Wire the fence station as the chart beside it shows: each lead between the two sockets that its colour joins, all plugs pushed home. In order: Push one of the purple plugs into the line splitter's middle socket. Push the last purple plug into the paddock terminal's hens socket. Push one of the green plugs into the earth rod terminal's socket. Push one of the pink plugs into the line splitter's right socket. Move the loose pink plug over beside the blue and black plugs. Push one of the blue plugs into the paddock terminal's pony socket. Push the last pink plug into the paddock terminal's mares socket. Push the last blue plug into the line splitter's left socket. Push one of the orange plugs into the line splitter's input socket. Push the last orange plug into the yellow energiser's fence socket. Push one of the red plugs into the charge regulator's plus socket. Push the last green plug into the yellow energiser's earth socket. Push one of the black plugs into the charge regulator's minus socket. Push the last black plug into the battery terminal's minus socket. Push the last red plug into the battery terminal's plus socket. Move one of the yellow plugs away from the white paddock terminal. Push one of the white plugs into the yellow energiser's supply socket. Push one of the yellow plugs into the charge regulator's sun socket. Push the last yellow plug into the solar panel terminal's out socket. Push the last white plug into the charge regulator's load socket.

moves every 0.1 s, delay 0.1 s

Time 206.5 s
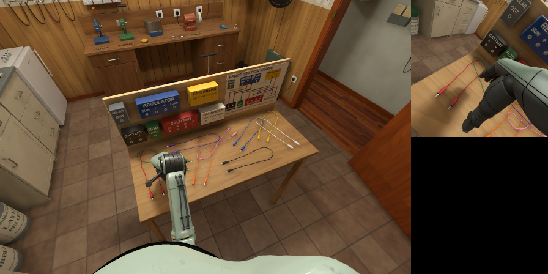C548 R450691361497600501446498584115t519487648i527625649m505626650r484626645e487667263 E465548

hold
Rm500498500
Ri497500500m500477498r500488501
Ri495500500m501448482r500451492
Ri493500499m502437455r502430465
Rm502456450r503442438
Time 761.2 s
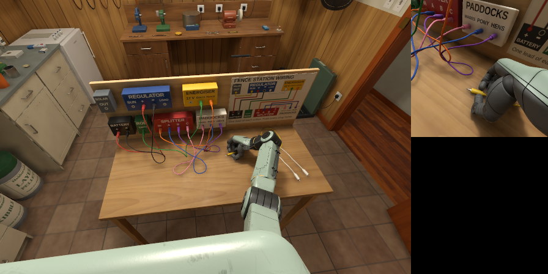C548 R534704399459591488469498595004t523539628i524572630m508552589r487548580e539636304 E583548

Ri500495500
Rt499503500i500495500
Rt499500500i500499499
Rt500502499i501498498m500500498r500500498
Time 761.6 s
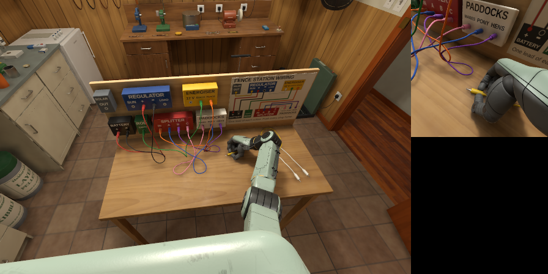C548 R534704399459591489469498595001t523540628i524567631m508552589r487548580e539636303 E583548

Rt500504498i501497497m500499496r500500496
R500501499t500506498i501495497
R500497499m500500496r500500496
R500494500t500507498i501494498m500500496r500500497
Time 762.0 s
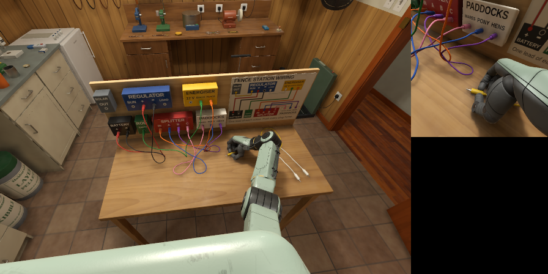C548 R534704399459591488469498595000t523541628i525567629m508551586r487548576e539636303 E583548

R500491500t501504499i501496499m500500496r500500497
R500490499t501502500i500498500m500500496r500501497
R500489500m500500497r500501497
R499492500m500501498r500501498
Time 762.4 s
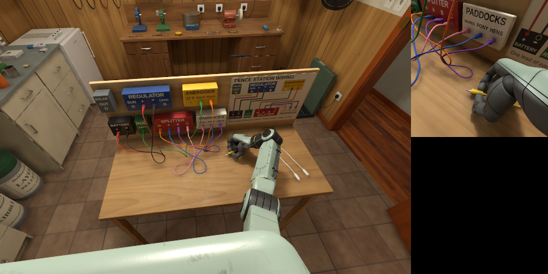C548 R534700399459591489469498595000t522541629i525567631m508552580r487549571e539637302 E583548

R499496500t500504499i500496499r500502499
hold
hold
hold
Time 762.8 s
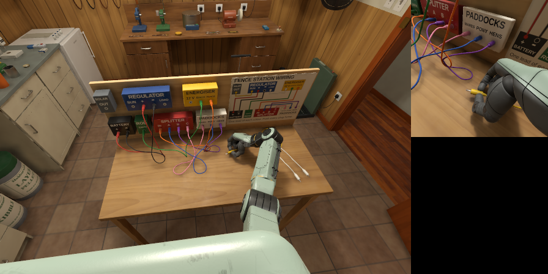C548 R534699399459591488469498595000t522541629i525567631m508553579r487551570e539637302 E583548

R500499498500499500500
R499497495
R497495490500498499500
R495494485500496499500
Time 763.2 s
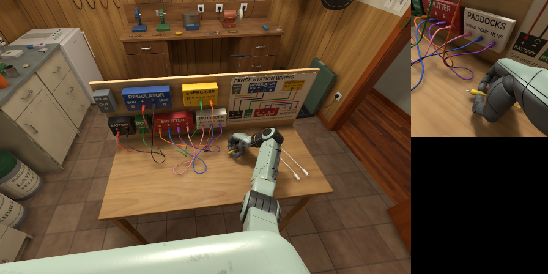C548 R533698397460591488468498595000t522541629i525567631m508553579r487551570e538638301 E583548

R493493480500495499500t501505498i501496498m500501500
R492492477500495499500i501495497m500501499r500500499
R490492476500496499500t501506497m500501498
R489492475499496500500t501507497i501494497r500500498
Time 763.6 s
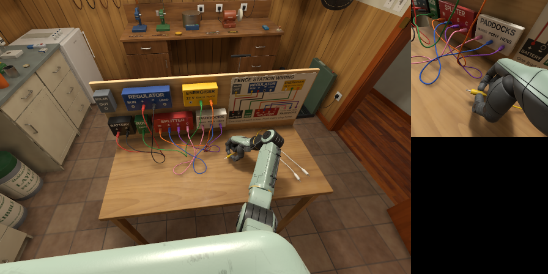C548 R530694388463592486462498592000t522541629i525566631m508554578r487551569e535645295 E583548

R489493474499496500500m500500498
R489494474t502508496i502493496
R489495473
R489496473i501492496r499501499
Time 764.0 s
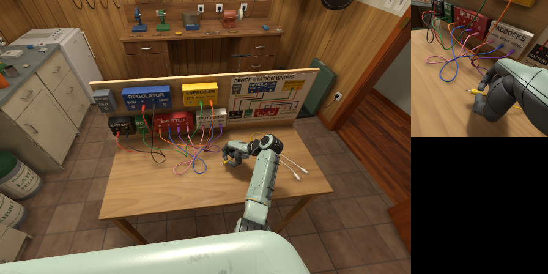C548 R525691377464592485459499591000t522541629i525566631m508554576r487551568e531652286 E583548

R489496473
R489497474
R489497474
R488497475
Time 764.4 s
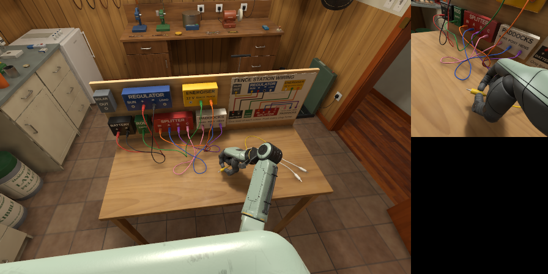C548 R520690365464592485459499591000t523541629i525566631m508554576r486552567e527658275 E583548

R487497475
R487497476
R485497476
R484498476
